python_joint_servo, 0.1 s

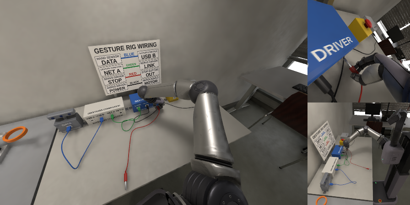R joints 118 42 42 86 85 89 -48, 525 -318 44, -1 0 -100, -10 -100 0, 9, tips 13 30 103, 19 52 105, 5 51 105, -8 36 47. Torso joints 680. Base. Camera 122 -44 557, 62 -37 -69, -51 -86 0
arm.servo_j([2.051, 0.735, 0.735, 1.506, 1.486, 1.547, -0.830])
arm.gripper.move(0.009)
arm.move_thumb(0.013, 0.030, 0.103)
arm.move_index(0.019, 0.052, 0.105)
arm.move_middle(0.005, 0.051, 0.105)
arm.move_ring(-0.008, 0.036, 0.047)
torso.move(0.680)
base.move(0.000, 0.000, 0.000)

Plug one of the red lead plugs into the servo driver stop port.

arm.servo_j([2.041, 0.724, 0.738, 1.475, 1.488, 1.540, -0.846])
arm.gripper.move(0.000)
arm.move_thumb(0.014, 0.046, 0.097)
arm.move_index(0.018, 0.045, 0.103)
arm.move_middle(0.005, 0.042, 0.101)
arm.move_ring(-0.008, 0.037, 0.047)
